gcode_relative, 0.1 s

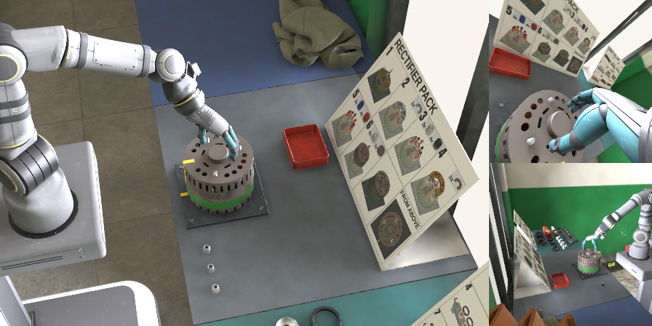R 447 -2 147, 0 0 -100, 70 -71 0, 62, tips 13 2 105, 20 77 105, 5 77 106. Base. Camera 315 -1001 1279, 12 64 -76, 98 -21 -2

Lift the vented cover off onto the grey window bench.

G91 G1 X0.2 Y0.5 Z-4.4 A0.0 B0.0 C0.0 S62.5
